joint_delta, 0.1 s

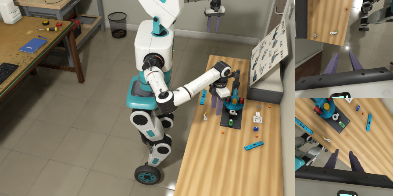R joints 112 74 -93 109 -78 105 13, 392 -375 1042, 0 0 -100, 41 -91 0, 44. L joints 123 74 -103 101 -77 107 -52, 401 419 1064, 0 0 -100, -98 -17 0, 44. Torso joints 356. Base. Camera 218 -1494 2110, -12 74 -67, 99 13 -4

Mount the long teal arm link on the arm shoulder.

R465464504570503454478500 B500500500
